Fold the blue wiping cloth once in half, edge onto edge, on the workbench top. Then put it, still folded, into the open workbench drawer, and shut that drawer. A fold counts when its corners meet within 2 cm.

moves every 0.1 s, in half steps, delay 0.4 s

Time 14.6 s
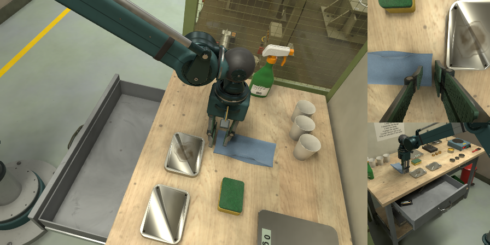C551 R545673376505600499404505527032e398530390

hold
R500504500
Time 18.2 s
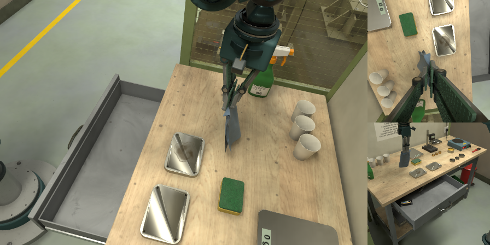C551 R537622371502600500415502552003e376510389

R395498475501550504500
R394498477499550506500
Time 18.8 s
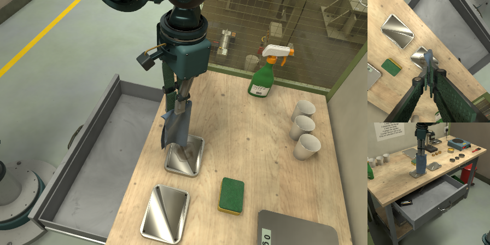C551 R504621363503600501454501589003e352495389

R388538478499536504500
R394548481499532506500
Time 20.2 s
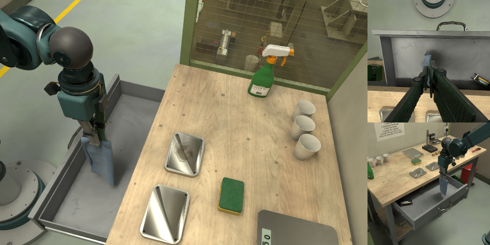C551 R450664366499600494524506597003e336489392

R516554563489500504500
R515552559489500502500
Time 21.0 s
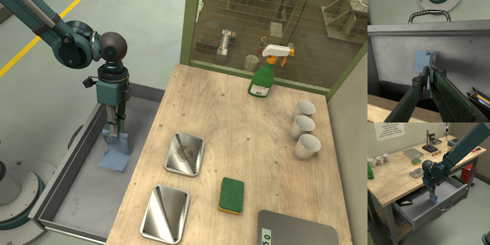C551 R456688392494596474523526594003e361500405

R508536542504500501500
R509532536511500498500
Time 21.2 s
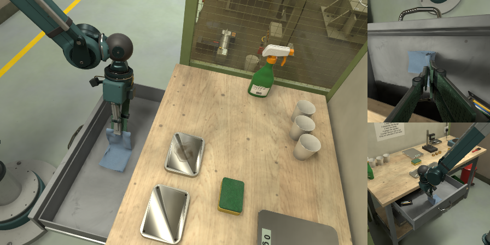C551 R458695400493595469523532592003e371507412

R509530534515500496500
R506524527517500497500
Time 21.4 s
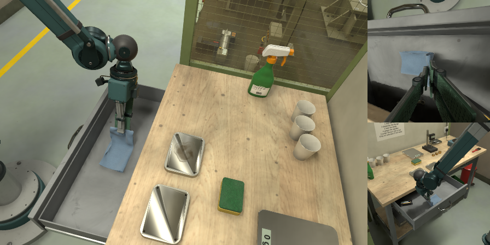C551 R460700406492594467523534591003e376510416

R505518521517500497500
R502510511
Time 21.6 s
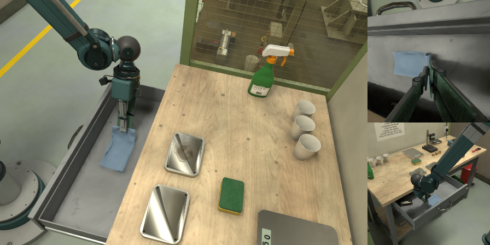C551 R461704410492595469523532592003e378513417

hold
R500498498502500500500
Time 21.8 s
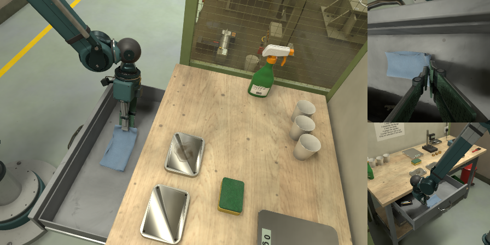C551 R462708414494596473523527593003e379514417

hold
R500500500
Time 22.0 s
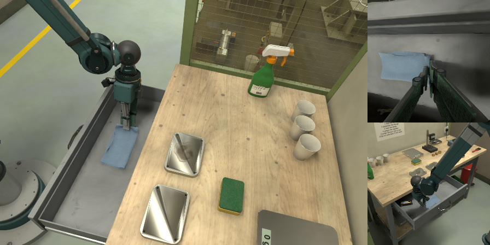C551 R462709416495598478524522595003e380514417

R500500502500500500527
hold
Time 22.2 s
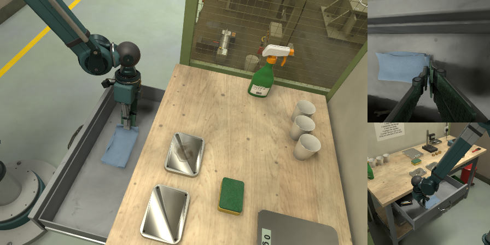C551 R462709416495598479524521595003e380514416

R500500500
hold
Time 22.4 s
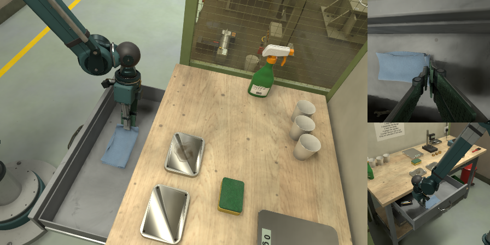C551 R462709416495598480524521595003e380514416

hold
hold
hold
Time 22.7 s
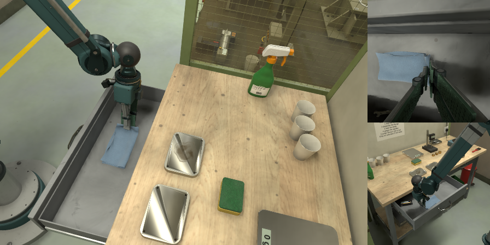C551 R462709416495598480524521595003e380514416

hold
hold
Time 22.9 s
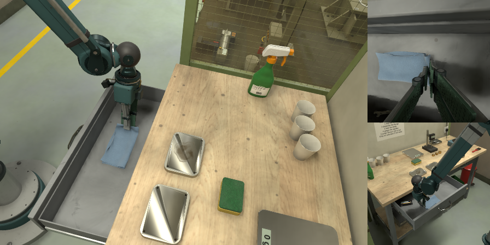C551 R462709416495598480524521595008e380514416

hold
R500498500
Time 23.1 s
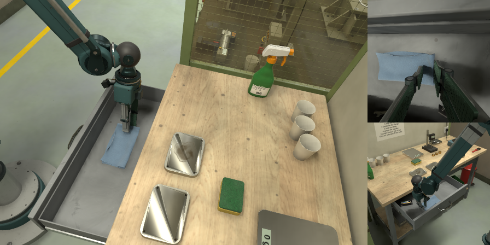C551 R462709416495598480524521595030e380514416

R498482502504500499500
R495464503509500497500
R488448496511500496500
R480440487513500496500
R470428473513500496500
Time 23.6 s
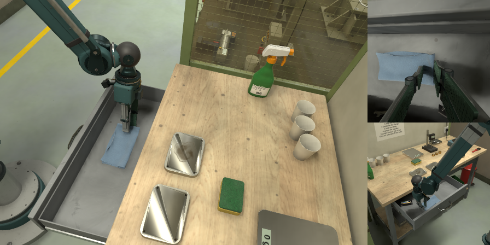C551 R462709416495598480524520595030e378512416

R466420460513500496500
R459416451513500496500
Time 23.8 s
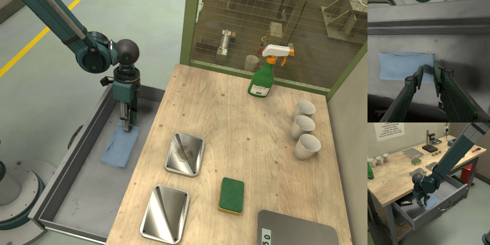C551 R461704416496599484524517596030e373508413

R457420451512500498500
R466438460509500497500
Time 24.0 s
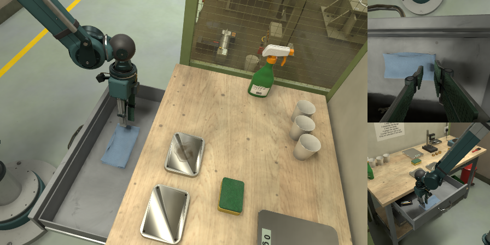C551 R459696414497599489524512596030e364502409

R476460472504500499500
R488480484502500500500
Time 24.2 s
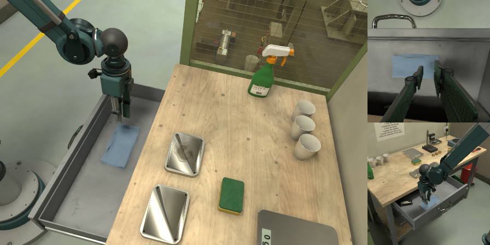C551 R456689411498600492524508597030e358499407

hold
hold
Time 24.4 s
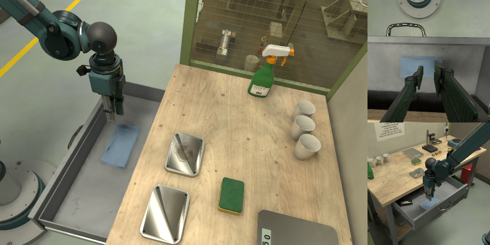C551 R450678404499600499524502597030e343491402

hold
R480500497
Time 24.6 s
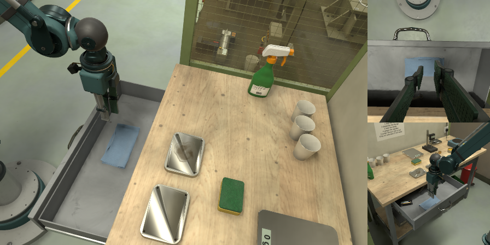C551 R448674402500600500524500597030e340490400

R457502493500500502500
R429500489499500504500
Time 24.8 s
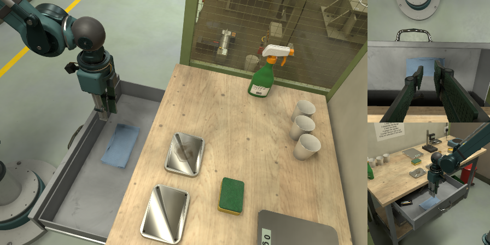C551 R448674401500600501524499597030e340490400

R411500486499500506500
R398500482501500506500
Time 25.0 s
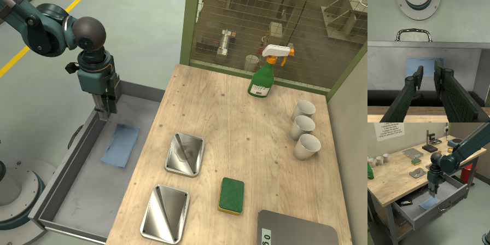C551 R448674401500600500524500597030e340490400

R396504479501500508500
R392504481498500510500
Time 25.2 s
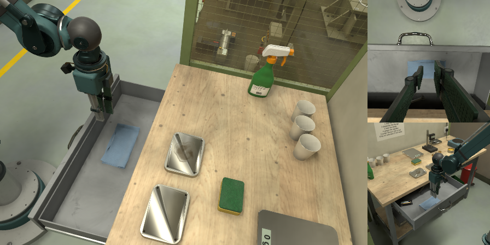C551 R441674400499600500524500597030e334488400

R393508483498500510500
R399522484500500510500
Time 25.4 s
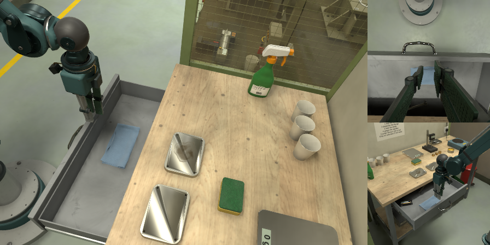C551 R433674399498600500524501597030e331487400

R413542484500500510500
R449564490498500510500
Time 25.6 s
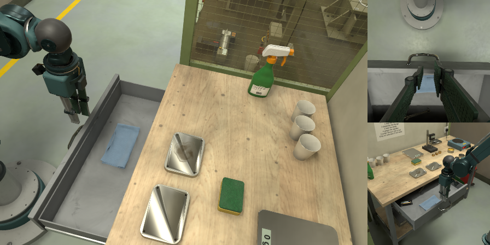C551 R421675397496600501524500597030e324485399

R482580497498500510500
R504584499
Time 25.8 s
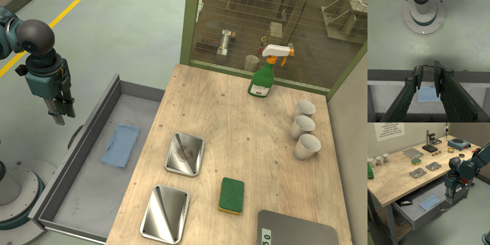C551 R406676395493600501524501597030e316483399

R517580497
R531564495
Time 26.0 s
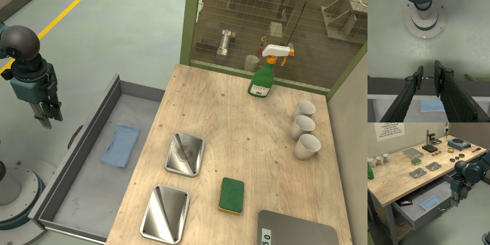C551 R399680394492600501524501597030e318483398

R550536490498500500500
R565514484497500493500
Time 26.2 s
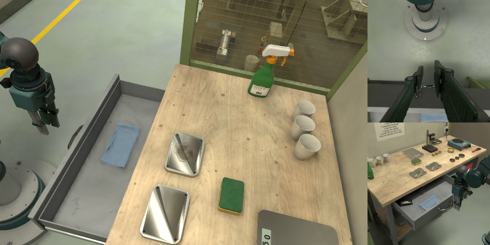C551 R396692393489599501524502597030e337489397

R576506482498500488500
R589504478497500483500
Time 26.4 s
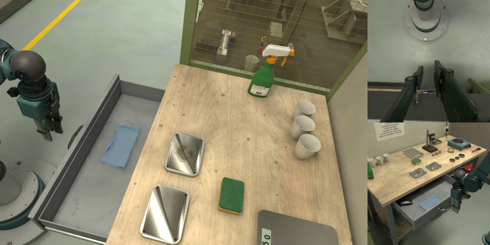C551 R399700393489599501524502597030e349494396

R595502475495500481500
R599504475496500477500
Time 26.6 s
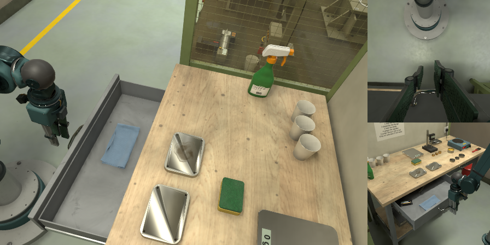C551 R405703391490599500524503597030e353496396

R603506474496500477500
R603506476496500477500
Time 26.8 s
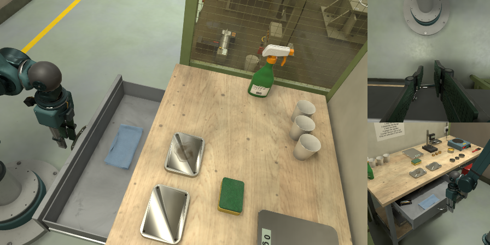C551 R413704389495600499524502597030e355497395

R601506477496500477500
R601508477496500475500
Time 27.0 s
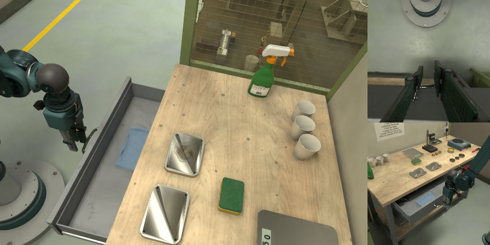C551 R424704386502600497524502597030e357498394

R603508478496500475500
R601508477496500477500
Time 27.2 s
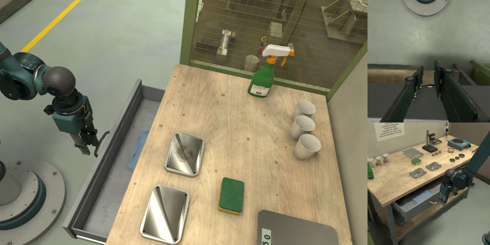C551 R433704384508600496524502597030e359499393

R597508477496500477500
R584508479495500479500
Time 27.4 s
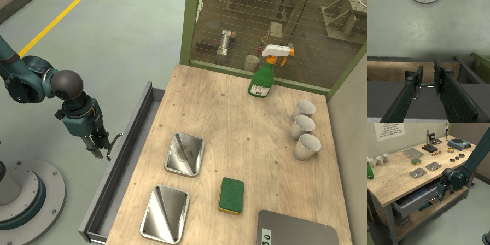C551 R447705381519598494524501597030e365502392

R565504484497500483500
R540502490498500489500
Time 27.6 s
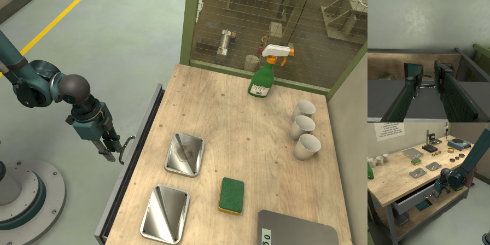C551 R458706378527596493524500597030e369505391

R517500497499500494500
hold
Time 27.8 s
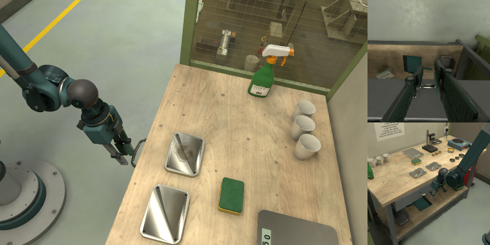C551 R466707376533594492524500597030e371507390

hold
hold
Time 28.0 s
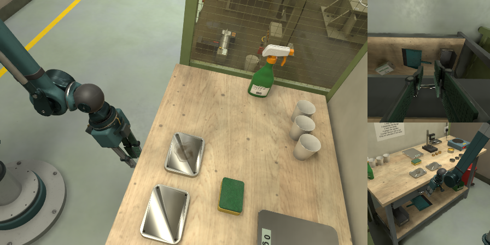C551 R474708374538592490524500597030e375509390

R484494501500500500540
R467484507500500500540
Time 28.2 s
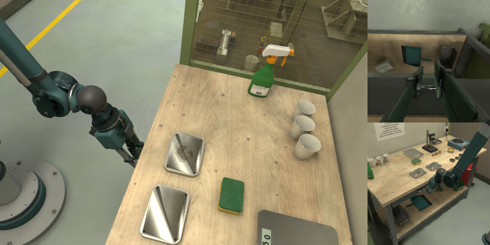C551 R477708374540591490524500597030e376510390

R447468512500500502540
R432458518501500506540
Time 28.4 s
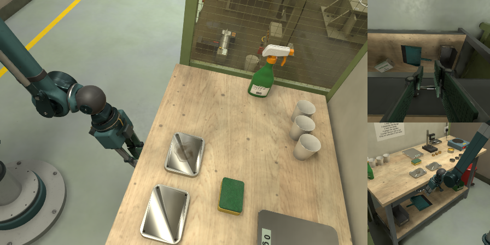C551 R476708374541591490524500597030e376510390

R422450518502500512540
R422446518503500517540
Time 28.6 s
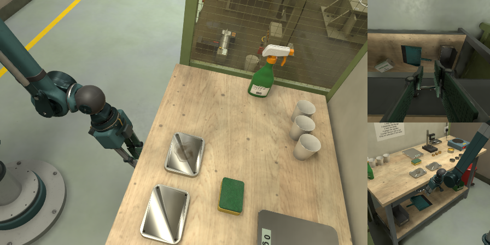C551 R474707374541591490524500597030e373508390

R426444517505500519540
R435446516505500521540
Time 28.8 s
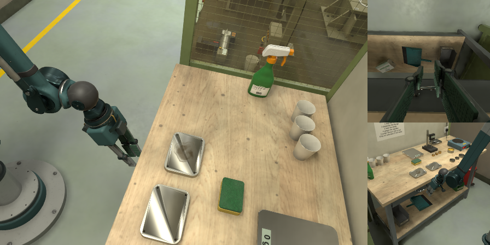C551 R467703376540591490524500597034e365503391

R452458511505500517540
R467472505504500511540
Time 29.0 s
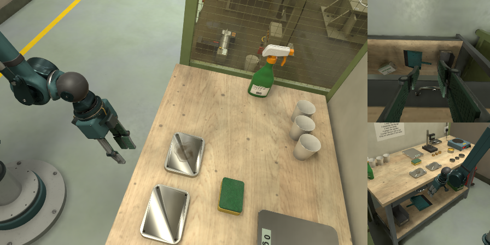C551 R461698377536593491524500597063e361500392

R486488502501500506540
R496498501499500504528
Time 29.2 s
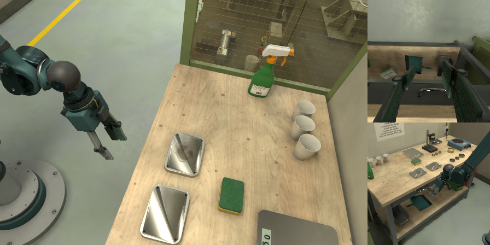C551 R452692379530595492524500597083e350494394

hold
hold
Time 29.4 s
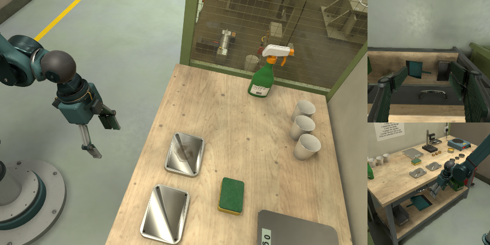C551 R447686381524597494524500597122e342491394

hold
hold
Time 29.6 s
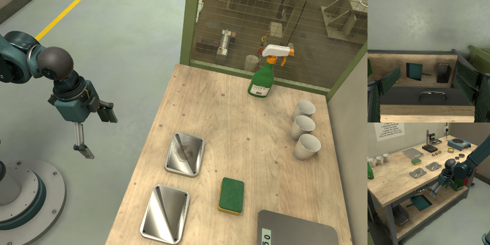C551 R444685381521598494524500597164e340490395

hold
hold
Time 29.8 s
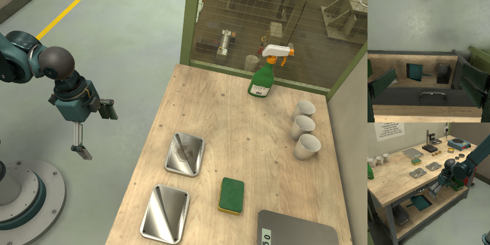C551 R444685381521598494524501597164e340490395

hold
hold
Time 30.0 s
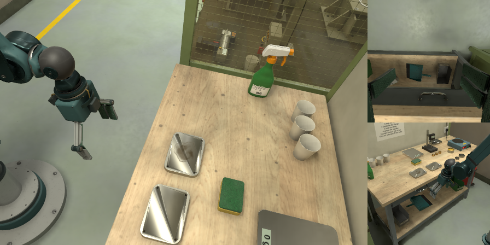C551 R444685381521598494524501597164e340490395

hold
hold
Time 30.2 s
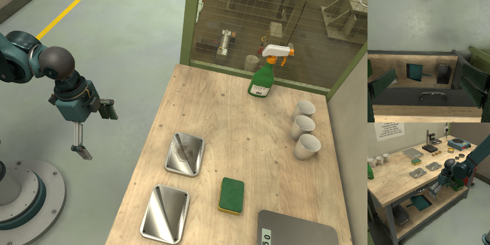C551 R444685381521598494524501597164e340490395

hold
hold
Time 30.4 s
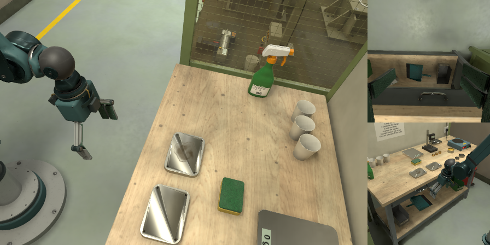C551 R444685381521598494524501597164e340490395

hold
hold
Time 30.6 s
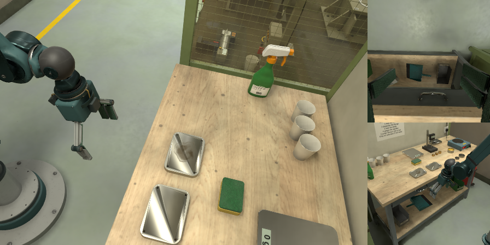C551 R444685381521598494524501597164e340490395

done
